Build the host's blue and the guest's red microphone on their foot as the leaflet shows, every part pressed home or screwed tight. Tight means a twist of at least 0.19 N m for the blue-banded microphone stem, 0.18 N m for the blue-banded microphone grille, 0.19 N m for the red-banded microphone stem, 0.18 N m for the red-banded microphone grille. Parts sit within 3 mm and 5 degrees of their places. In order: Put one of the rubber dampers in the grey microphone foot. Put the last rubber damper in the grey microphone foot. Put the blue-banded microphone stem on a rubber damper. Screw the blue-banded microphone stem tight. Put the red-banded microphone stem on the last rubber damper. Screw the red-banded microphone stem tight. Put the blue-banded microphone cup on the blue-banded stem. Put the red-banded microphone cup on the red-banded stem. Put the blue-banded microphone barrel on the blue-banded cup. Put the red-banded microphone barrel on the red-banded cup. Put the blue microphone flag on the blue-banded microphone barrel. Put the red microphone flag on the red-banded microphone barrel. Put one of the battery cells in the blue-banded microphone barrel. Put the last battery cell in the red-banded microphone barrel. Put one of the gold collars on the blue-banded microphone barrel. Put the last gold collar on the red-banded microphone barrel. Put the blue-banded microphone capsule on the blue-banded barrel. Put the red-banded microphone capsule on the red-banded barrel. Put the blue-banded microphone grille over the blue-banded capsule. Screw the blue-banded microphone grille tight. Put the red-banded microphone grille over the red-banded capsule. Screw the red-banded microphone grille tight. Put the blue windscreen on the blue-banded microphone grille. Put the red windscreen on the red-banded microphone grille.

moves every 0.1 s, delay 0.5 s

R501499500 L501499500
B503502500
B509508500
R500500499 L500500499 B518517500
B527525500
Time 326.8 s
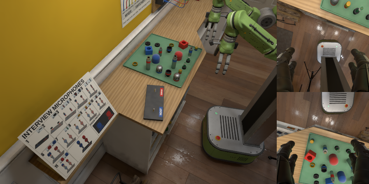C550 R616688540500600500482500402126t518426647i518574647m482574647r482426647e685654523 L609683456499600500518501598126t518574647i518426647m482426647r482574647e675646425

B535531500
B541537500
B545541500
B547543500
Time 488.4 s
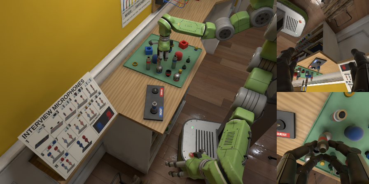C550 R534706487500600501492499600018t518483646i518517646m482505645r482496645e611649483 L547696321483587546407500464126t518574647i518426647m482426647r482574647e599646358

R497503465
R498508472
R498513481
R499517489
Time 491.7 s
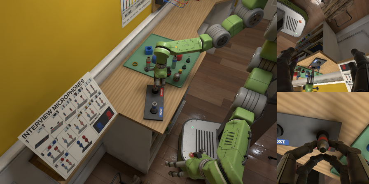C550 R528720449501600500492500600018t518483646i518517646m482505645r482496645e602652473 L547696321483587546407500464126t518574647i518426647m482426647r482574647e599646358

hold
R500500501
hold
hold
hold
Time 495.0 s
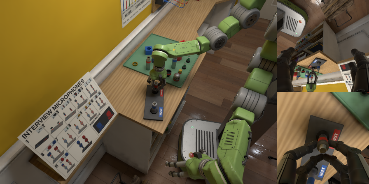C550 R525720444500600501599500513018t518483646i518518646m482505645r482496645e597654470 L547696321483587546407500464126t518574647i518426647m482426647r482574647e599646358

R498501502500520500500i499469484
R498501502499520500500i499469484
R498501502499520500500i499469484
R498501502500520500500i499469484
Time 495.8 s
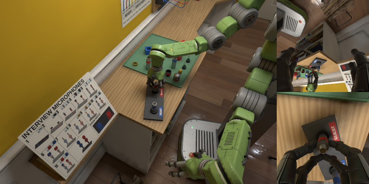C550 R523720444500600500590500456018t518483646i518517646m482505645r482496645e595654470 L547696321483587546407500464126t518574647i518426647m482426647r482574647e599646358

R499501503499520500500i498469484
R499501503499520500500i498469484
R499501503500520500500i498469484
R499501503500520500500i498469484
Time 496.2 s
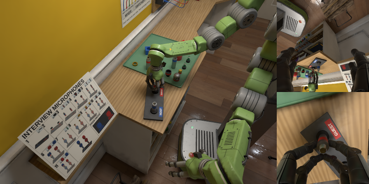C550 R522720445500600501573500432018t518483646i518517646m482505645r482496645e594654470 L547696321483587546407500464126t518574647i518426647m482426647r482574647e599646358

R500501504500520500500i498469484
R500500504500520501500i498469484
R500501504500520501500i498469484
R500501504500520500500i498469484
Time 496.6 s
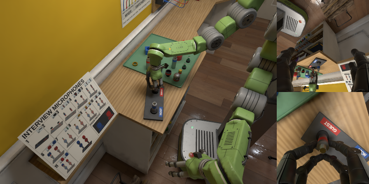C550 R521720446501600500550500413018t518483646i518517646m482505645r482496645e593654470 L547696321483587546407500464126t518574647i518426647m482426647r482574647e599646358

R501501504500520500500i498470485
R501501504500520500500i498470485
R501501504500520500500i498470485
R501501504500520501500i498470484
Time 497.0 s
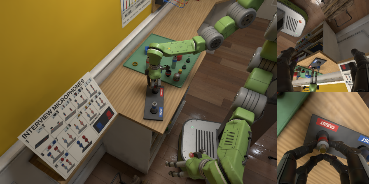C550 R520720447500600500522500403018t518483646i518517646m482505645r482496645e593654471 L547696321483587546407500464126t518574647i518426647m482426647r482574647e599646358

R501501504500521501500i498470485
R502501504500521500500i498470485
R502501503500520500500i498470485
R502501503500520500500i498470485
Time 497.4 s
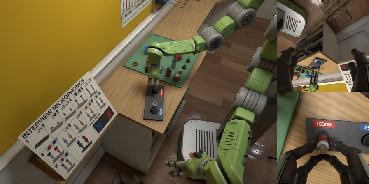C550 R520720448501600500493500400018t518483646i518517646m482505645r482496645e593655471 L547696321483587546407500464126t518574647i518426647m482426647r482574647e599646358

R502501503500520500500i498470485
R502501503500520501500i498470485
R503501503500520501500i498470485
R503501503500521500500i498470485
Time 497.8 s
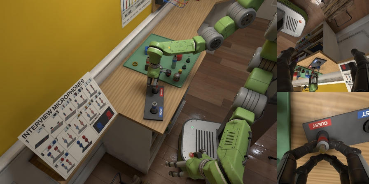C550 R520720449501600500464500407018t518483646i518517646m482505645r482496645e594655472 L547696321483587546407500464126t518574647i518426647m482426647r482574647e599646358

R503501503500521500500i498470485
R503501503500520500500i498470485
R503501502500520500500i498470485
R503501502500520501500i498470485
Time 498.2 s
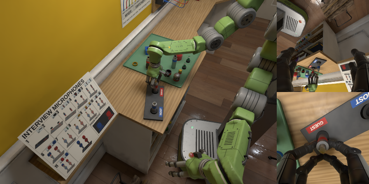C550 R521720451500600500439500421018t518483646i518517646m482505645r482496645e595656472 L547696321483587546407500464126t518574647i518426647m482426647r482574647e599646358

R503500502500520501500i498470485
R503501502500521500500i498470485
R503501502500521500500i498470485
R504501501500520500500i498470485
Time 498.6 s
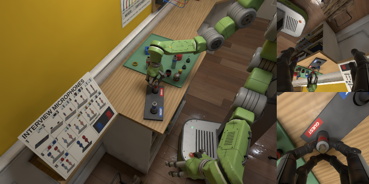C550 R522720452501600500418501442018t518483646i518517645m482505645r482496645e596657473 L547696321483587546407500464126t518574647i518426647m482426647r482574647e599646358

R504501501500520500500i498470485
R504501501500520500500i498470485
R504501501500520501500i498470485
R503501501500517501500i498470485
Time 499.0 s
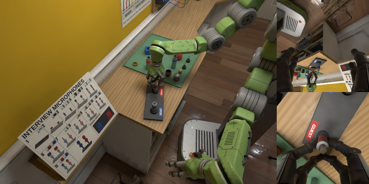C550 R523720452500600500405500469018t518483646i518517645m482505645r482496645e597658473 L547696321483587546407500464126t518574647i518426647m482426647r482574647e599646358

R502501500500513500500i498470485
Ri498470485
Ri498470485
Ri498470485
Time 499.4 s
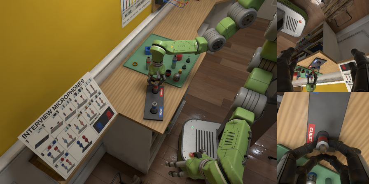C550 R524720452500600500400500498018t518483646i518517645m482505645r482496645e599659474 L547696321483587546407500464126t518574647i518426647m482426647r482574647e599646358

Ri498470485
R501499501i498470485
Ri498470485
Ri498470485
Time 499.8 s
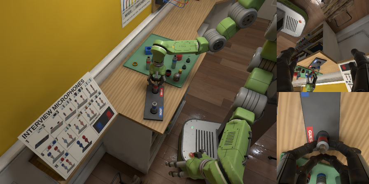C550 R524720452500600499401500513018t518483646i518517645m482505645r482496645e599659474 L547696321483587546407500464126t518574647i518426647m482426647r482574647e599646358

Ri498470485
R501499501i498470485
Ri498470485
Ri498470485
Ri498470485
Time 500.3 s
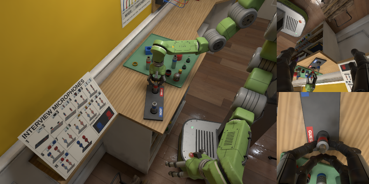C550 R524720453500600500401500513018t518483646i518517646m482505645r482496645e599659474 L547696321483587546407500464126t518574647i518426647m482426647r482574647e599646358

Rt501520491i498473487m500474484r500527483
Rt500509497i499487496m500488494r500513494
Rt500499500i500500501m500500501r500500501
Ri500501500m500501500r500499500
Rt500499499i500501499m500501499r500499499
Rt500499500i500502499m500501499r500498499
Rt500497500i500504500m500503500r500497500
Rt500489500i500510500m500515500r500485500
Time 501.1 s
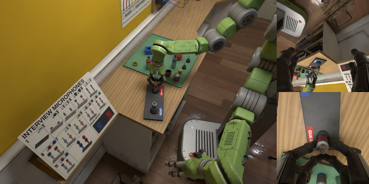C550 R524720453500600500401500513019t518482646i518518646m482506645r482495646e599659474 L547696321483587546407500464126t518574647i518426647m482426647r482574647e599646358

Rt500487501i500511501m500520501r500479501
Rt500492501i500507501
Rt500499500i500502500
Rt500503500
Ri500499500m500502500
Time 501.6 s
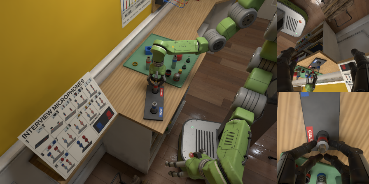C550 R524720453500600500401500513030t518476646i518523646m482512646r482489646e599659474 L547696321483587546407500464126t518574647i518426647m482426647r482574647e599646358

R500500501500493500500
R498501501500484500500
R496501500500471500500
R494500499500458500500
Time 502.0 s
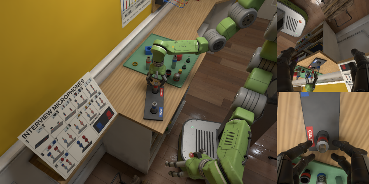C550 R524720453500600500401500513044t518470647i518529646m482528646r482472647e599659474 L547696321483587546407500464126t518574647i518426647m482426647r482574647e599646358

R494499498500451500500
R495499497500449500500
R495499496500448500500
R496499495499449500500
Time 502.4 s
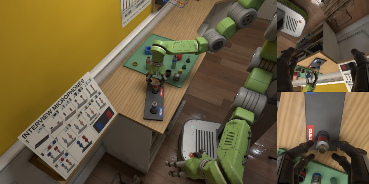C550 R523721452500600500401500489042t518471647i518529647m482529646r482471647e598659474 L547696321483587546407500464126t518574647i518426647m482426647r482574647e599646358

R497499493499449500500
R499499493500449501500
R500499493500449501500
R502499493500449500500
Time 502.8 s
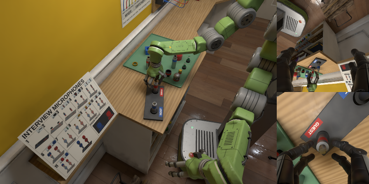C550 R521721451501600500435501424042t518471647i518529647m482529646r482471647e595656472 L547696321483587546407500464126t518574647i518426647m482426647r482574647e599646358

R504499493500448500500
R505499493500449500500
R506499494500449500500
R507499496500449500500
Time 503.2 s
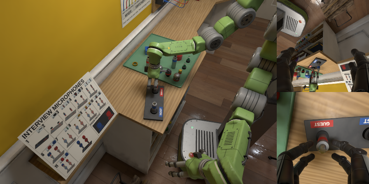C550 R520721448500600500506500400042t518471647i518529647m482529646r482471647e594655471 L547696321483587546407500464126t518574647i518426647m482426647r482574647e599646358

R508499497500449500500
R510500498500449500500
R510499500499449500500
R509499501499449500500
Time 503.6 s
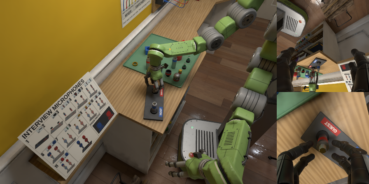C550 R522720445500600501573500432042t518471647i518529647m482529646r482471647e594654470 L547696321483587546407500464126t518574647i518426647m482426647r482574647e599646358

R508499503500449500500
R508500504500449500500
R508500505500449500500
R507500507500449500500
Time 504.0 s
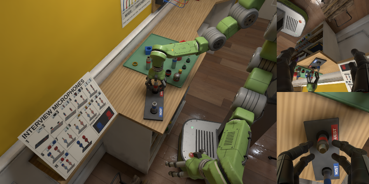C550 R525720444500600500600500502042t518471647i518529647m482529646r482471647e597654470 L547696321483587546407500464126t518574647i518426647m482426647r482574647e599646358

R505499508500449500500
R504499509500449500500
R503499509500449500500
R501499509500448500500
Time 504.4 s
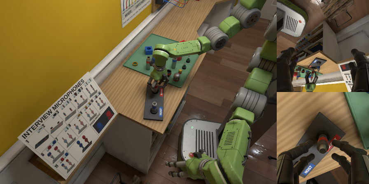C550 R528720446500600500571500570042t518471647i518529647m482529646r482471647e600654471 L547696321483587546407500464126t518574647i518426647m482426647r482574647e599646358

R499499508500449500500
R497499507500449500500
R497500506500456500500
R497499505500465500500
